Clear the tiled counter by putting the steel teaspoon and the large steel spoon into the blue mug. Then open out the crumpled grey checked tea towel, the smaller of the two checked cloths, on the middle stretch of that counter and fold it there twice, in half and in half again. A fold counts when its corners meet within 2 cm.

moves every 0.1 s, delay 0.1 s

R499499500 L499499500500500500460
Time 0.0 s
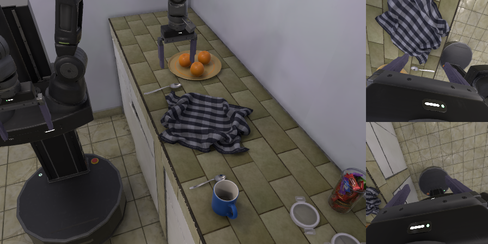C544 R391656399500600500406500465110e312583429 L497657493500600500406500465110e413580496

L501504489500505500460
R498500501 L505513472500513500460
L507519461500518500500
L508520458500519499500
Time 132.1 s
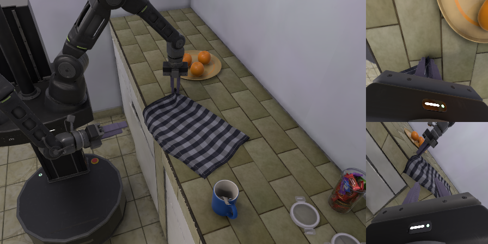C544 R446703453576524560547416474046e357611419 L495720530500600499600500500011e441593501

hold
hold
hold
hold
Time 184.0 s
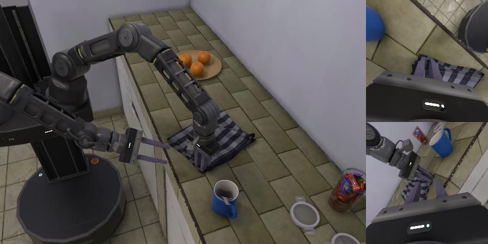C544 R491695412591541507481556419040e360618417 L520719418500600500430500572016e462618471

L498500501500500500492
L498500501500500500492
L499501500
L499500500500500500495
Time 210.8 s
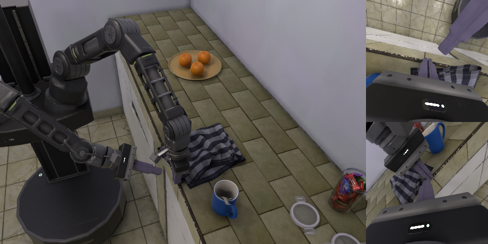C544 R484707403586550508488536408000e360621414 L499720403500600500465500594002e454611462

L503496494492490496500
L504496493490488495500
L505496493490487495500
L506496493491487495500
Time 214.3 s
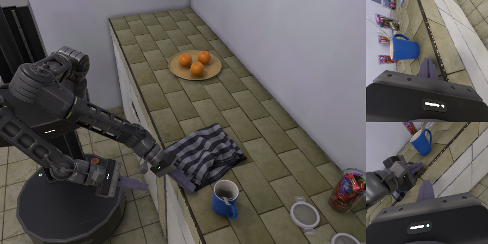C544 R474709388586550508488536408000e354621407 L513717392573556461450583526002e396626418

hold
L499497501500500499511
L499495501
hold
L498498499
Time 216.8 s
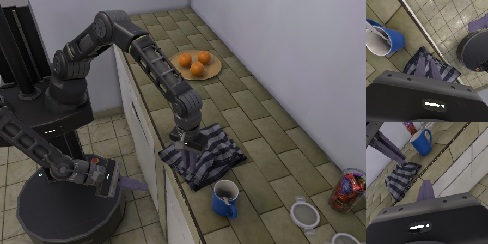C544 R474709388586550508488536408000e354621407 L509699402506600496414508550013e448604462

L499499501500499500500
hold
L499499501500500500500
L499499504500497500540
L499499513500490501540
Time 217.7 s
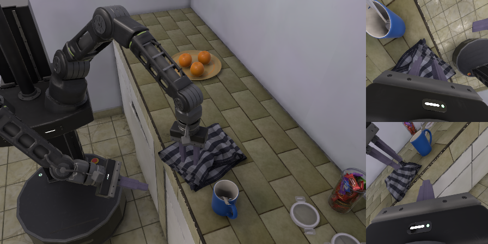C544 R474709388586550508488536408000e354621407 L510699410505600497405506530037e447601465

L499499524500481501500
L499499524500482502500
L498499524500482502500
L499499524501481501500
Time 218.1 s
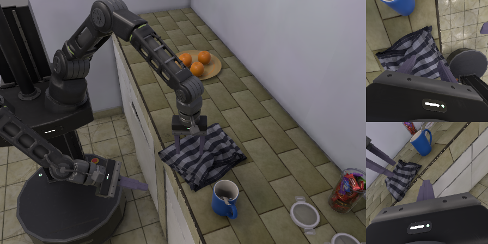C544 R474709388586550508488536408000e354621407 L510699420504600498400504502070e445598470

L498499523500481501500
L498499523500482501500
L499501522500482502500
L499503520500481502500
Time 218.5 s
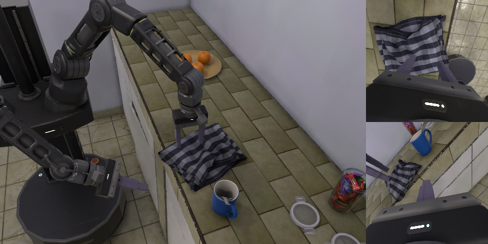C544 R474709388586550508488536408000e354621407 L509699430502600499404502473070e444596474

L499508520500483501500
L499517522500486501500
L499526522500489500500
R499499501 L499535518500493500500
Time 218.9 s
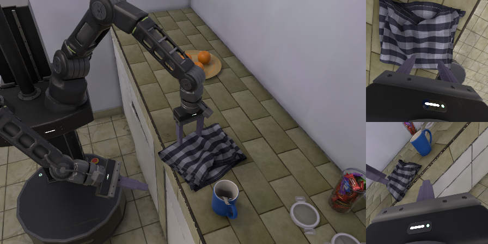C544 R474709388586550508488536408000e354621407 L510704439500600500414500449070e444596476

L499535513500495500500
L499526506
L499514502
L499506500
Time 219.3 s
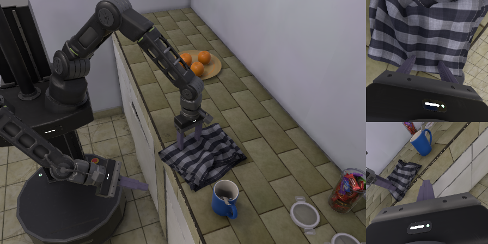C544 R474709388586550508488536408000e354621407 L510718445500600500418500442070e448599474

hold
hold
hold
L500501511501503500500
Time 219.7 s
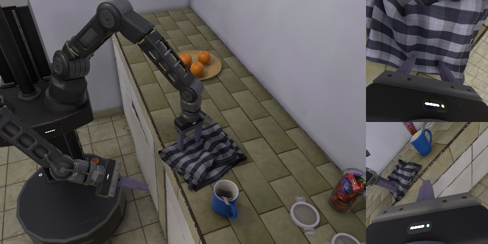C544 R474709389586550508488536408000e354621407 L510719445500600499418500442070e449600474

L501501521501507500500
L502501526500509499500
L502501527500509499500
L502501527501508500500
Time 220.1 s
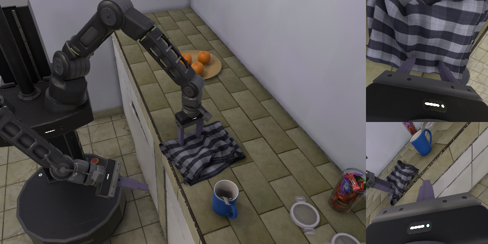C544 R474709389586550508488536408000e354621407 L511719453500600499413500451070e449599477

L502501526501508500500
L502501526500509499500
L501501526500509499500
L501501525501508500500
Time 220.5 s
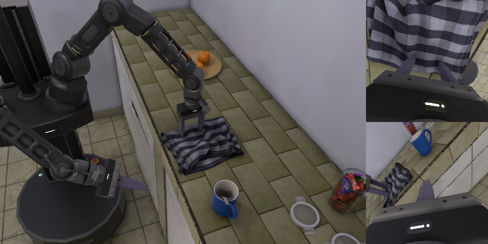C544 R474709389586550508488536408000e354621407 L512719465500600499407500464070e448598483

L501501523501507500500
L501501516501505500500
hold
L499501503
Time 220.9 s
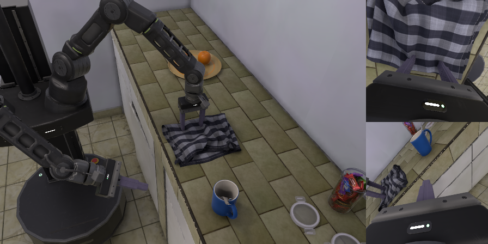C544 R474709389586550508488536408000e354621407 L513719471500600500405500470070e448598485

hold
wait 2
R508499518495497499500
R518498536489493498500
R522498545487492497500
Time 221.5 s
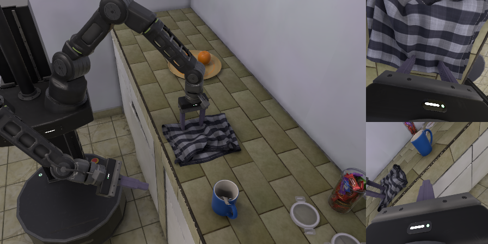C544 R475709391586550508490534406000e355621407 L513719471500600500405500470070e449598485

R522499544488492497500e520500526
R520499541488493497500
R519498537489493497500
R511499524493496498500
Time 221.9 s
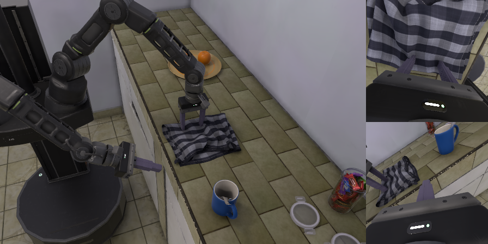C544 R485709410587548510503515401000e363621418 L513719471500600500405500470070e449598485

R504499510497499499500
hold
hold
hold
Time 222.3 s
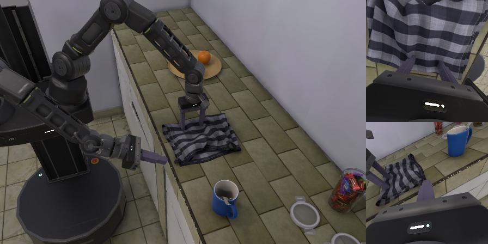C544 R489709416588547510506509401000e366622423 L513719471500600500405500470070e449598485

R509501509496495501500
R519504517493491501500
R522507515494492501500
R519508511495494501500
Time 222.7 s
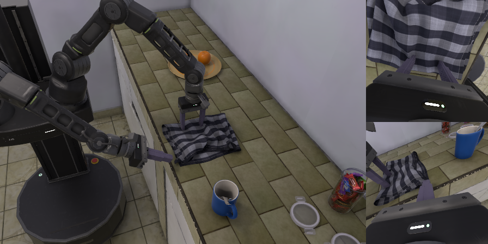C544 R495710421586549514515503401000e368626422 L513719471500600500405500470070e449598485

R516509506
R513510505
R507511502
R502510500
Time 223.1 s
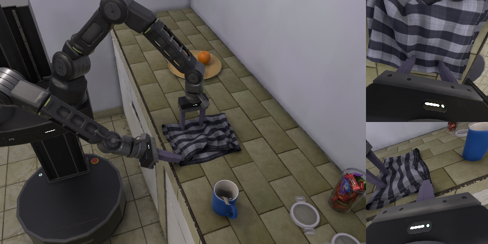C544 R502715423585550516519500402000e372635425 L513719471500600500405500470070e449598485

R501506498
R502501496
R501501494
R501501494
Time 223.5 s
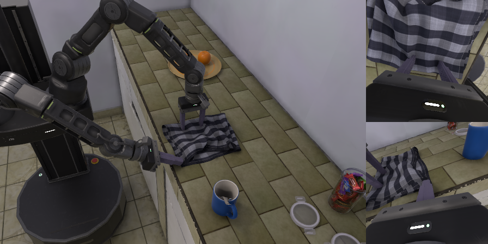C544 R503717422585550516519500402000e374639425 L513719471500600500405500470070e449598485

R500501496
R499501498
hold
hold
hold
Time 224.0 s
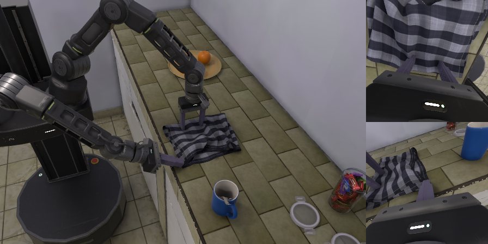C544 R504717420585550516519500402000e374640425 L513719471500600500405500470070e449598485

R499502500 L499478501
L501456499500500499490
L514455491501501496460
L529469483502501494460
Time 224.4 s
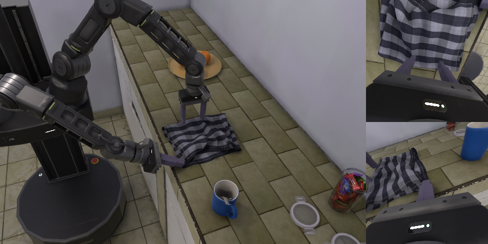C544 R504717420585549516518499402000e374640425 L515708470502600500405502470070e445594487

L541484477503501493460
L546494473503501492460
L547498472503501491460
L547498473503501490460
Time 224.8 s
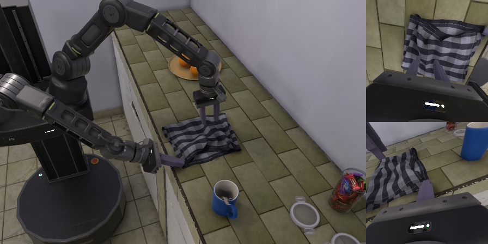C544 R504717420585549516518499402000e374640425 L533702460512599504405513472036e449599481

L548498473503501489500
L547500473503502490500
L540510475502501492500
L531522479502501494500
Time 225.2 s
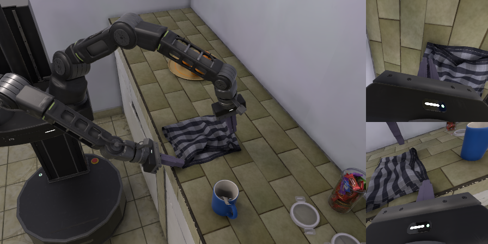C544 R504717420585549516518499402000e374640425 L553702448525596509407526475000e458612470

L519530486501501496500
L509532491
L503526496
L500517500
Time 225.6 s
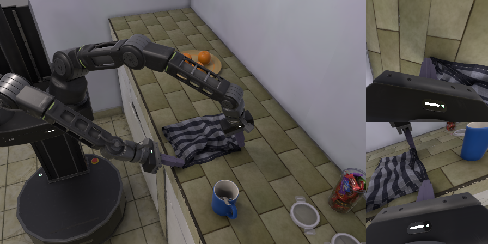C544 R504717420585549516518499402000e374640425 L561715442529595510408530476000e464626463

L499508501
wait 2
L499500500
hold
R498503501 L499500501
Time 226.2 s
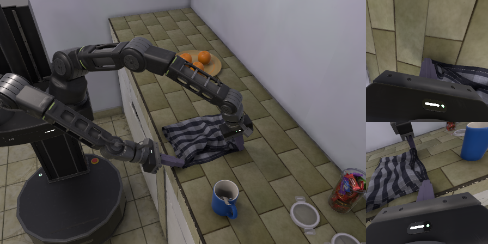C544 R504717420585549516518499402000e374640425 L561719442529595510408531476000e465629463

L500501501
L503501502
L506501503
L507501504
L507501504
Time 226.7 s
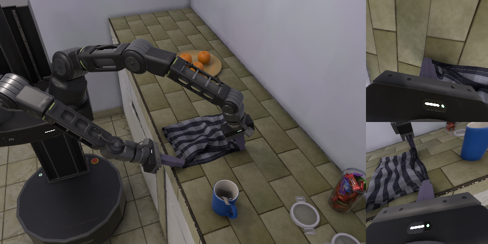C544 R504717420586549516518499402000e374640426 L563719442529595510408531476000e466631463

R497504501 L507501504
L507500504
L504500503
L501500501
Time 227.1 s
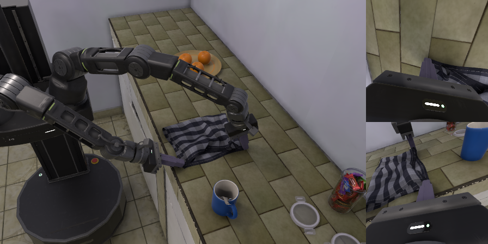C544 R504717420586549516518499402000e374641425 L566719443529595510408530476000e468637464

hold
hold
hold
L502490499498496500540
L504481497496492500540
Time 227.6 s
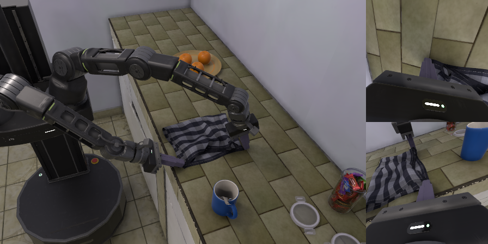C544 R504717420586549516518499402000e374641425 L567719443529595509408531476000e468637464

L502484497494489501540
L499493498493487501540
L498498498492485501534
L497498498492484502500
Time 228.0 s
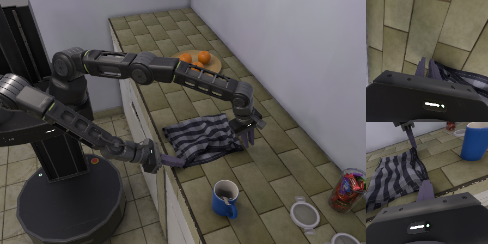C544 R504717420586549516518499402000e374640425 L568714442527596506413527459017e469643465

L497498498492485502500
L497499498492485501500
L497498498491485501500
L497498498491485502500e500503504
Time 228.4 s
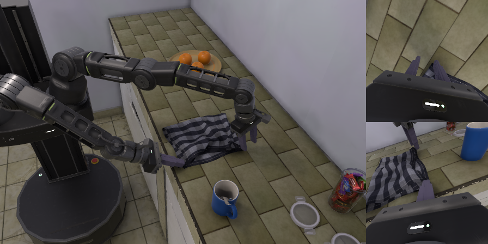C544 R504717420586549516518499402000e374640425 L568714441524597500425519437042e471649466

L497498498492485502500
L497500498492485502500e499494503
L497499498492485502500
L496499499492486501500
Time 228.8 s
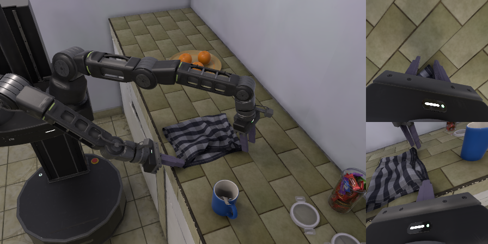C544 R504717420586549516518499402000e374640425 L568714439522597493441507419042e471648468

L494506500495491500500
L490511501498497500500
L489513503
L490508503500500500500
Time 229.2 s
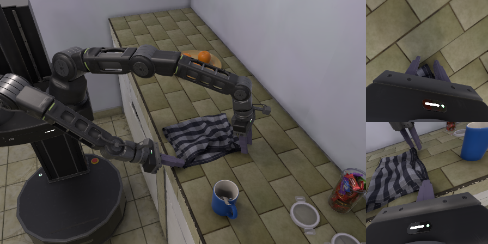C544 R504717420586549516518499402000e374641425 L566717439522597489453500412042e470638469

L493504502
L496501502
hold
hold
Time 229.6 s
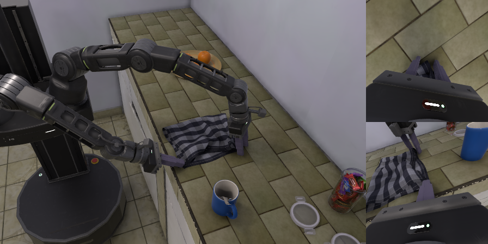C544 R504717420586549516518499402000e374641425 L563720440522597489453500412042e469633469

hold
hold
L500499499
L501499497500500500460
L500499498500500500460
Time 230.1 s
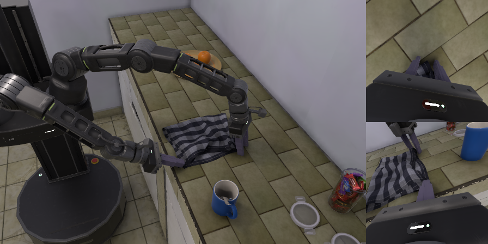C544 R504717420586549516518499402000e374641425 L563719440522597489453500412042e469634469

L499499500500500500460
L499498501500500500461
hold
L498499500
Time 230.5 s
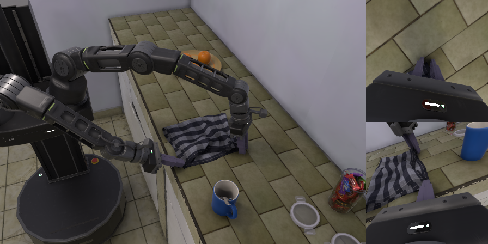C544 R504717420586549516518499402000e374640425 L564719439521597489453500412012e469635469

hold
hold
hold
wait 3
L502498501
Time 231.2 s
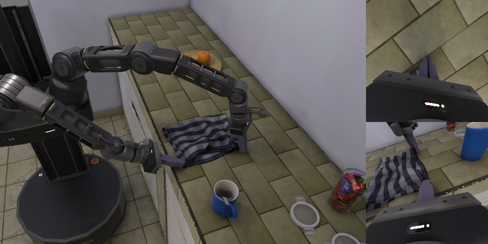C544 R504717420586549516518499402000e374641425 L564719439521597489453500412002e469635469

L505497502
L506498502
L506498501
L507497502
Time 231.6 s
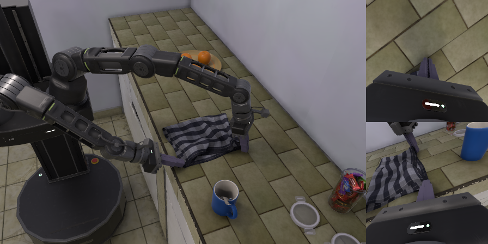C544 R504717420586549516518499402000e374641425 L565719439521597489453500412002e470640469

L506497503500500499500
hold
L499498500
hold
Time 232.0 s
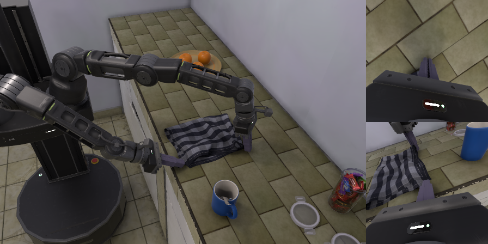C544 R504717420586549516518499402000e374641425 L568719440521597489453500412002e472648469

L498499501
hold
hold
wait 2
R496497501
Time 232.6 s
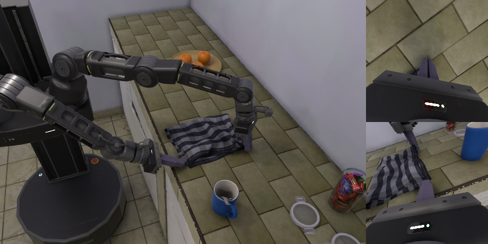C544 R504717420586549516518499402000e374641425 L568718440522597489453500412002e472649469

R495492501
R493487499
R491485498
R488486497
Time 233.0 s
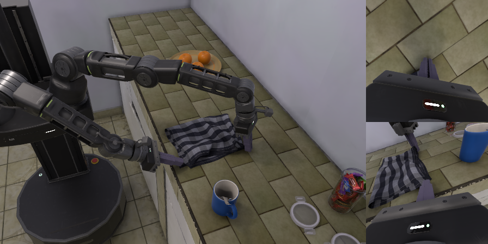C544 R502714419585550516518499402000e373637425 L569718440521597489453500412002e472649469

R487488496
R491492497
R496496499
hold
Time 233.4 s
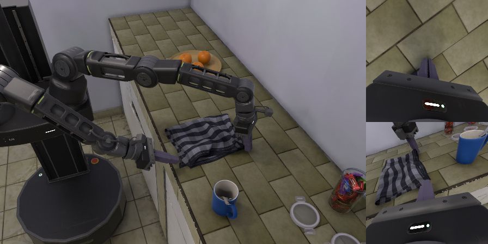C544 R499710418585550516518500402000e370631423 L568718440521597489453500412002e472649469

R498499501
hold
hold
R512500499
R526501499
